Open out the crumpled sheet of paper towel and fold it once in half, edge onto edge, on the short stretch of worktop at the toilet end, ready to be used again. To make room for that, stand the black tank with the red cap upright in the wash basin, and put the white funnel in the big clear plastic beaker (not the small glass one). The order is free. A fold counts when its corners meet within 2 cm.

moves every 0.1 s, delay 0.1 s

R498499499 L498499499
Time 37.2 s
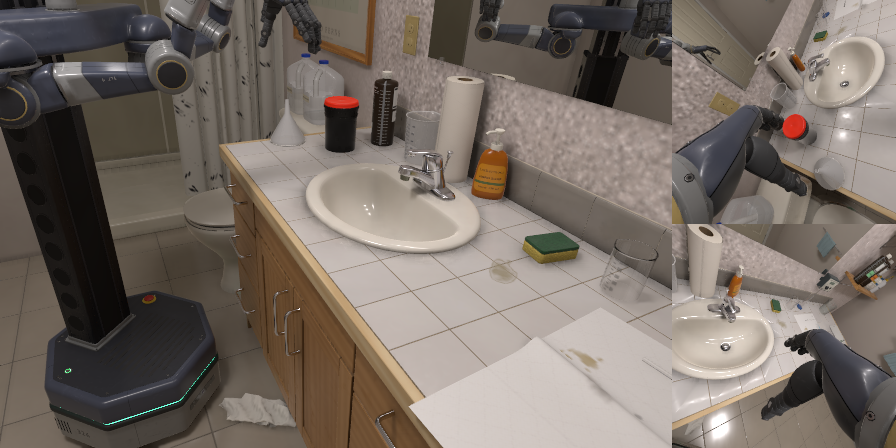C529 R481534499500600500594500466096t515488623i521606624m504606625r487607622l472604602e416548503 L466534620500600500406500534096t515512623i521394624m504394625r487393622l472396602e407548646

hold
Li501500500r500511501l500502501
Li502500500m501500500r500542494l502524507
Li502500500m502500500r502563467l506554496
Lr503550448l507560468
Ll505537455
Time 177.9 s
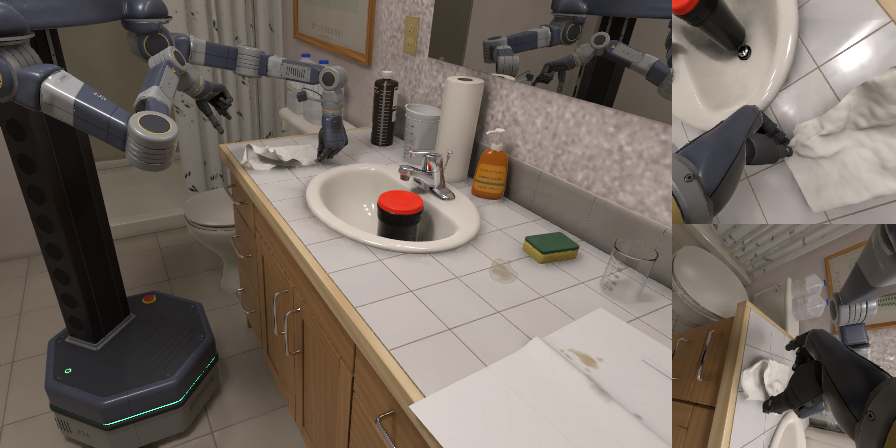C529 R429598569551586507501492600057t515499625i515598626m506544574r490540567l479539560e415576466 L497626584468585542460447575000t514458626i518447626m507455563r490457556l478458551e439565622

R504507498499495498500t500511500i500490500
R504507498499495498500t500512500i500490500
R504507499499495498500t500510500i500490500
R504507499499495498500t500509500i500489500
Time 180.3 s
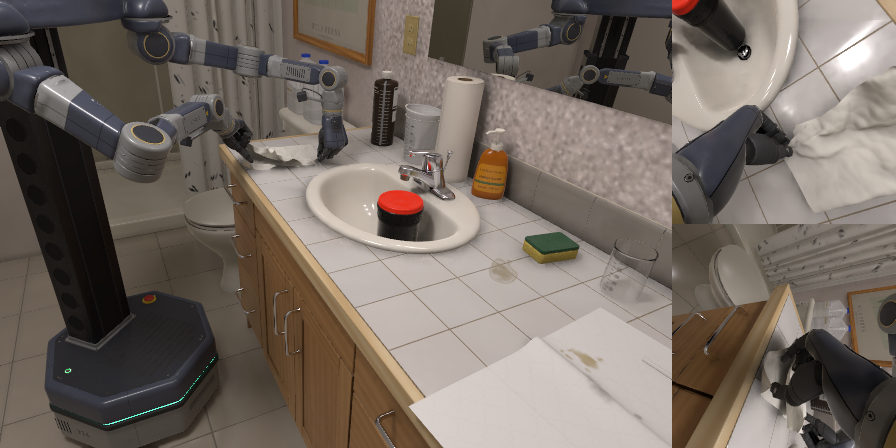C529 R443622570556581518469500595022t515521624i516573625m506543574r490540566l478539560e412580461 L497626584468585542460447575000t514458626i518447626m507455563r490457556l478458551e439564622

R501496505
R504495510
R506501509
R505507506
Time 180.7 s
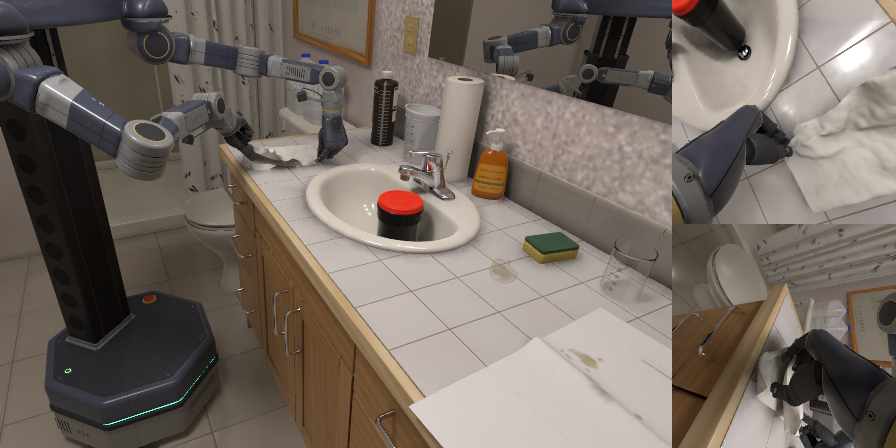C529 R444621572556581518469500595022t515521624i516573625m506543574r490540566l478539560e413579463 L497626584468585542460447575000t514458626i518447626m507455563r490457556l478458551e439564622

R502511503
R500511500
R498510498e499502499
R498509498 L498499499
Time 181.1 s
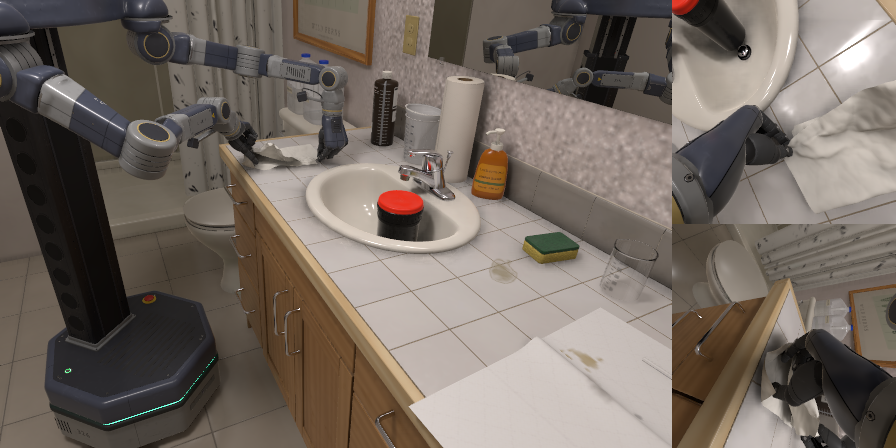C529 R446625574556581518469500595022t515521624i516573625m506543574r490540566l478539560e412581465 L497626584468585542460447575000t514458626i518447626m507455563r490457556l478458551e439564622

R499505499 L494496496
L489493493
L487495491e499497503
L487499490
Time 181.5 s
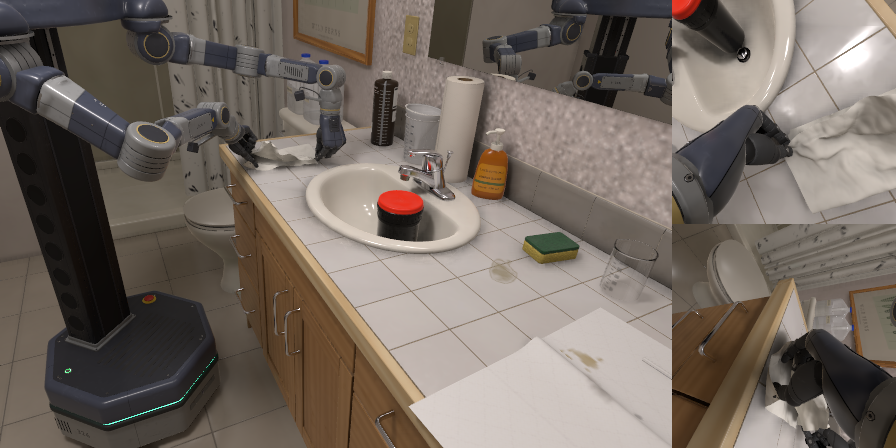C529 R446627574556581519469500595022t514521624i515572625m506543574r490540566l478539560e412581465 L494625582468585542460447575000t514458626i518447626m507455563r490457556l478458551e438564623

L491504493
Ri500500501 L495507496
Rt501500501 L498505498
hold
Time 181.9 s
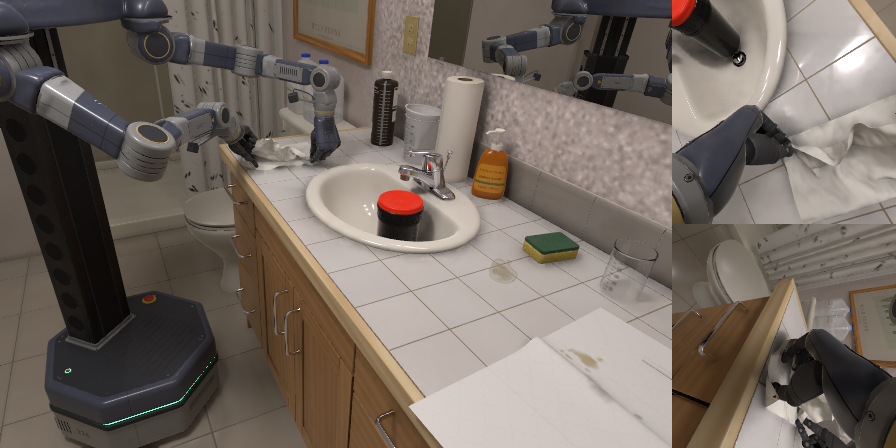C529 R446627574556581519469500595021t514521624i515572625m506543574r490540566l478539560e412581465 L491626579468585543460447575000t514458626i518447626m507455563r490457556l478458551e437565624

Rt501500500i500501500
hold
R499501499
R497495497
R494486494
R492477491502501501500
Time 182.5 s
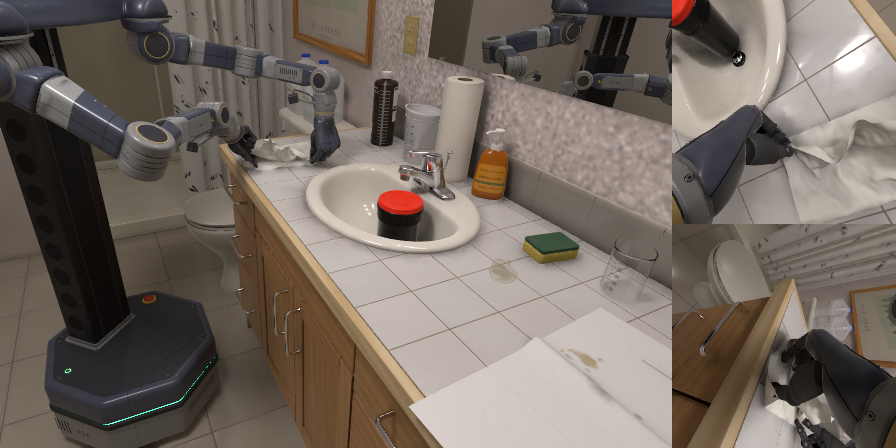C529 R446627574556581518469500595022t515521624i515572626m506543574r490540566l478539560e412581465 L491627579468585542460447575000t514459626i518447626m507455563r490457556l478458551e437565623

R491473489504502503500 L499501500
R492469487506503505500 L502501503
R494467487508504506500e496496481 L506501507
R500467488510505507500e496496483 L508501509
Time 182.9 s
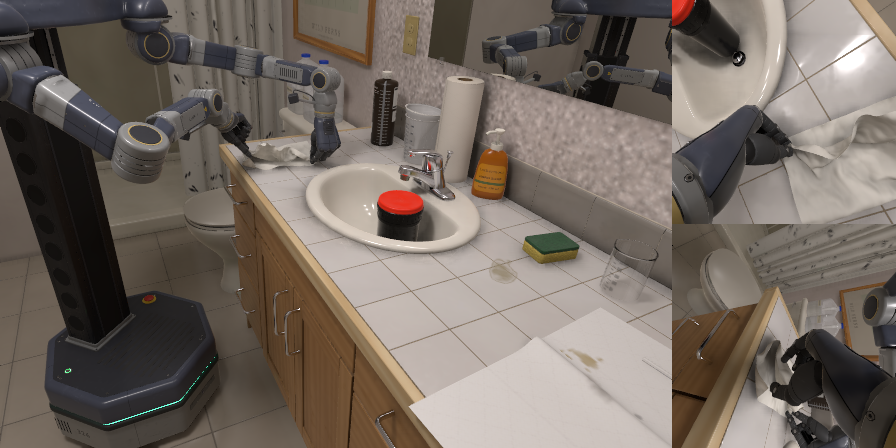C529 R442615569553582521472494596022t515521624i515572626m506543574r490540566l478539560e411579458 L491627579468585542460447575000t514459626i518447626m507455563r490457556l478458551e438565623

R505468490510505509500 L508501510
R509472493509505509500 L508500510
R510477495508504508500 L507500510
R509483496506503506500 L506501509
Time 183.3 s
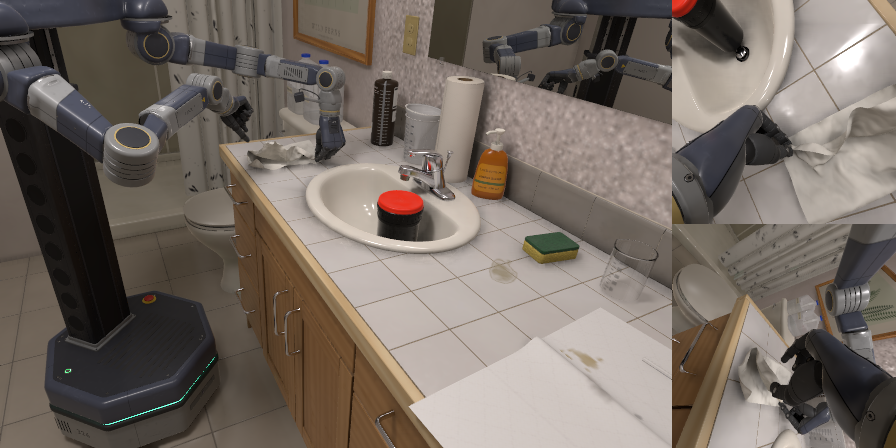C529 R444602565544585529481477595022t515521624i515572626m506543574r490540566l478539560e410578452 L495626583468585542460447575000t514459626i518447626m507455563r490457556l478458551e438565623

R506488497504502504500 L505500507
R502494499 L503500504
R500498500501501500500
hold
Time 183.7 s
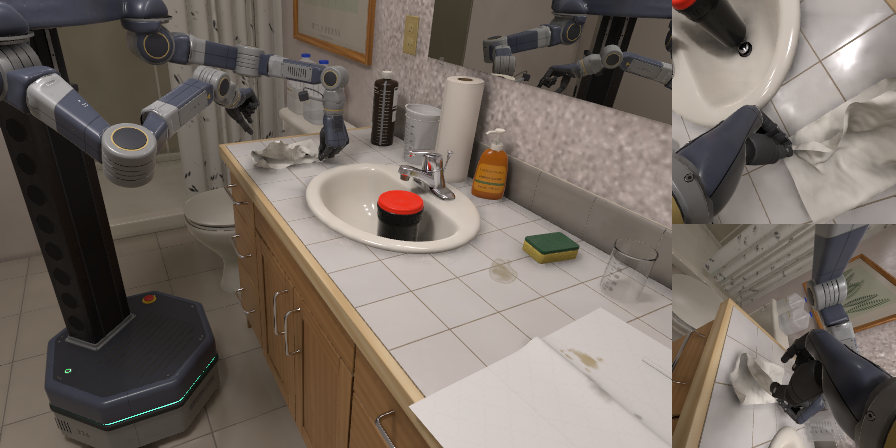C529 R447597564539586534486470594022t515521624i515572626m506543574r490540566l478539560e410578451 L498627586468585542460447575000t514459626i518447626m507455563r490457556l478458551e439564622

hold
R503501499502501502500t500501500i500498500
R508502498505502505500i500499500
R512504498507504507500
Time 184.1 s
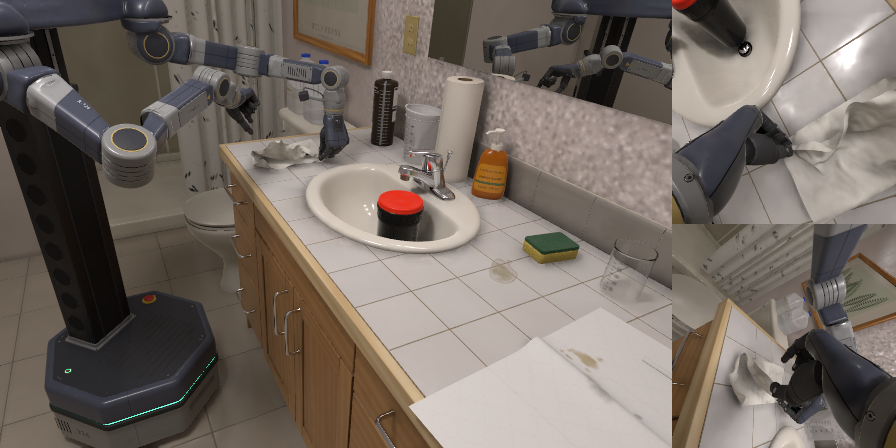C529 R447597564538586534487468594021t515521624i515572626m506543574r490540566l478539560e409579451 L498626586468585542460447575000t514459626i518447626m507455563r490457556l478458551e439564622

R514505498509504509500
R515505498510504509500
R515505498509505509500
R515505498509505510500e495510505
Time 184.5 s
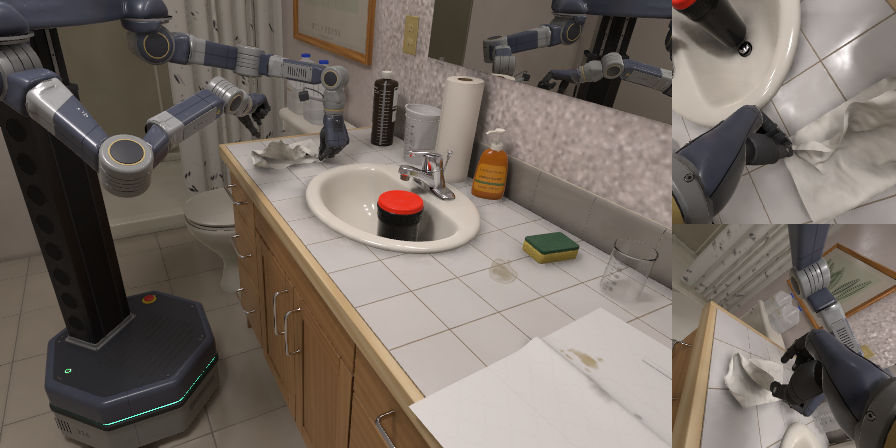C529 R454599564530585543497455589020t516522624i515572626m506543574r490540566l478539560e406585452 L498626586468585542460447575000t514459626i518447626m507455563r490457556l478458551e439564622

R515505498510505510500e495511506
R515505498510504509500e495512508
R514505499509504508500
R512508501507504507500
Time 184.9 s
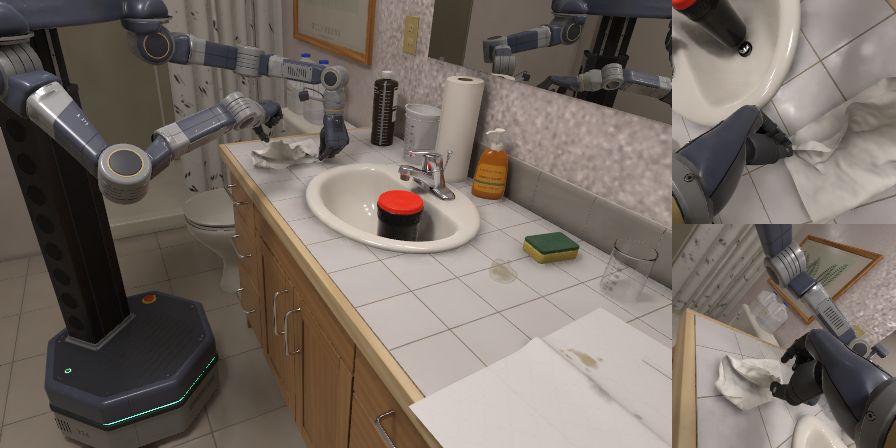C529 R460601564520582553511444582020t516522624i515572626m506543574r490540566l478539560e404590455 L498626586468585542460447575000t514459626i518447626m507455563r490457556l478458551e439564622

R509511505505503505500
R506513508503501503500
R504514510
R502514510
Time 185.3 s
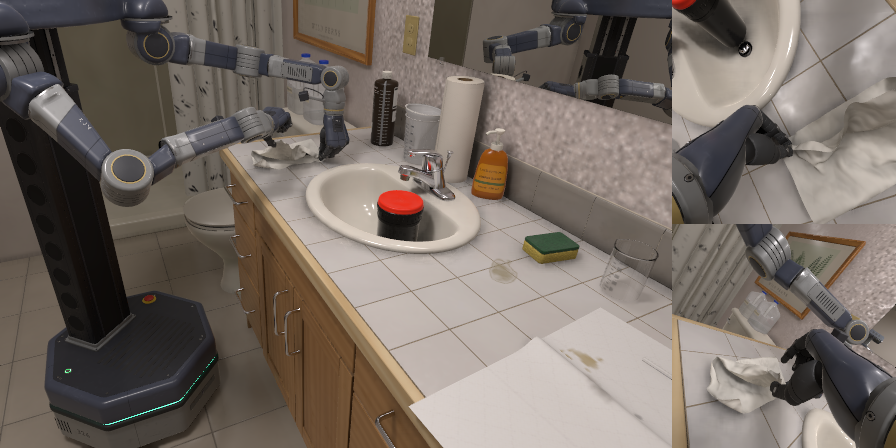C529 R465606566515579559520439577020t516522624i515572626m506543574r490540566l478539560e403593460 L498626586468585542460447575000t514459626i518447626m507455563r490457556l478458551e439564622

R501511509
R500506505
hold
hold
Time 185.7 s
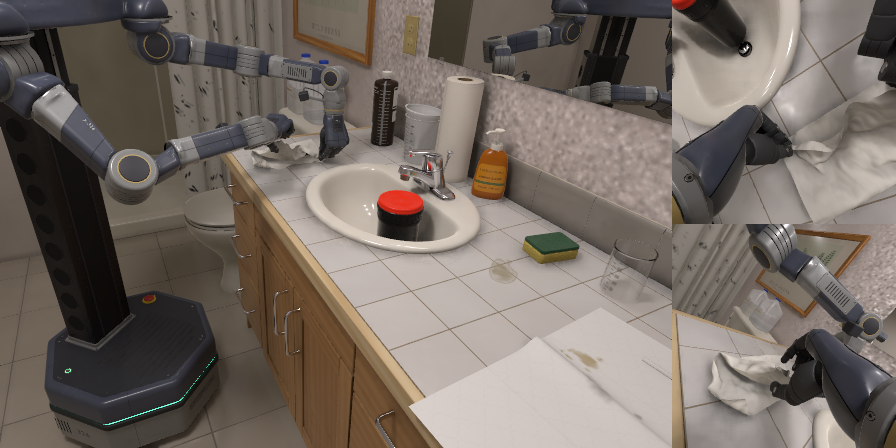C529 R466611570515579559520439577020t516522624i515572626m506543574r490540566l478539560e403595464 L498626586468585542460447575000t514459626i518447626m507455563r490457556l478458551e439564622

Rt500504500i500495500
Ri500494500
Rt500504500i500494500
Rt499504500i500494500
Rt499504500i500494500
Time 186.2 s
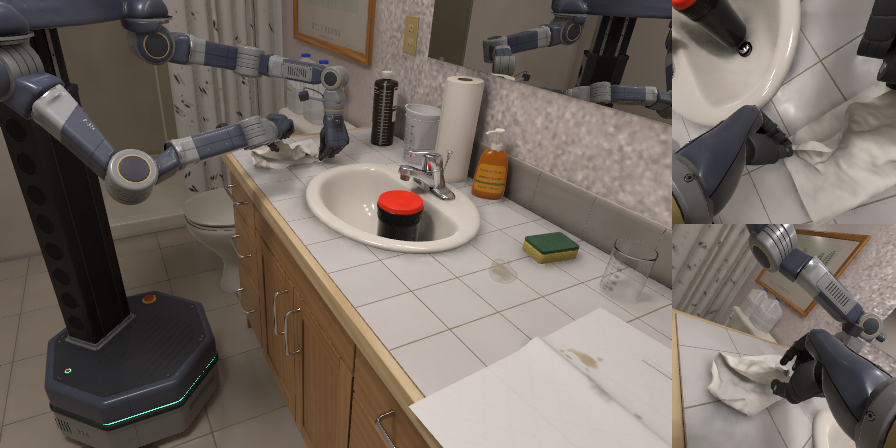C529 R466611570515579559520439577014t516526624i515566626m506543574r490540566l478539560e403595464 L498626586468585542460447575000t514459626i518447626m507455563r490457556l478458551e439564622

Rt499504500i500494500
Rt500504500i501493500
Rt500504500i501494500
Rt500504500i501493500
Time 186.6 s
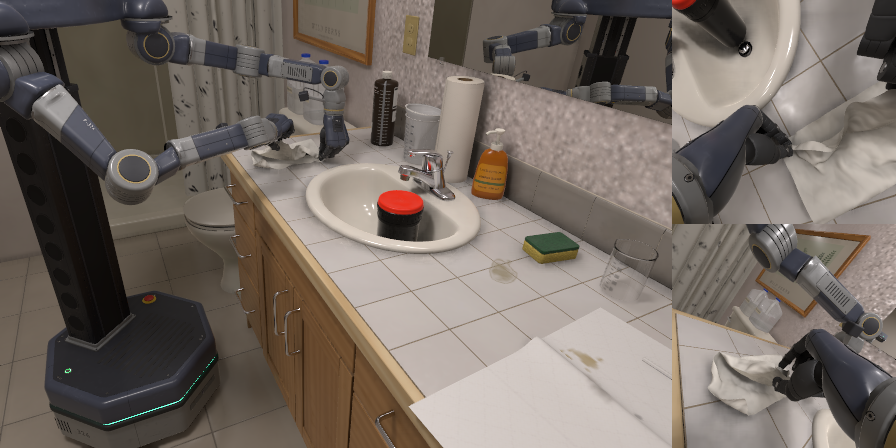C529 R466611570515579559520439577006t515531624i516559626m506543574r490540566l478539560e403595464 L498626586468585542460447575000t514459626i518447626m507455563r490457556l478458551e439564622

Rt500504500i501494499
Rt500505500i501493498
Rt500505500i501494498
Rt500505500i500497499
